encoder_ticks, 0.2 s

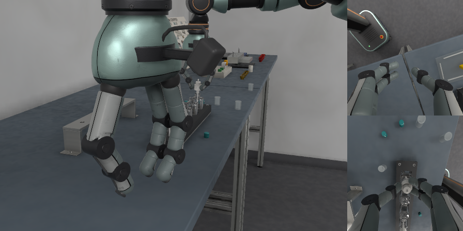R joints -13 39 103 38 -86 -163, 357 -417 948, 0 -1 -100, -99 16 0, 14, tips 0 -15 145, 12 15 146, -12 17 146. L joints 2 22 107 23 -108 -120, 421 333 1013, 0 0 -100, 60 80 0, 26, tips 0 22 146, 12 -21 146, -12 -21 147. Torso joints 925. Base. Camera 374 656 1164, 5 -96 -28, -100 -5 0
1896,2495,3216,2476,1065,199,14,0,-15,145,12,15,146,-12,17,146,2072,2296,3263,2310,824,678,26,0,22,146,12,-21,146,-12,-21,147,925,0,0,2048

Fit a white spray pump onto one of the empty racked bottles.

1897,2486,3207,2467,1070,192,0,0,-7,142,12,9,144,-12,9,143,2072,2296,3263,2310,824,678,26,0,22,145,12,-21,146,-12,-21,147,925,0,0,2048
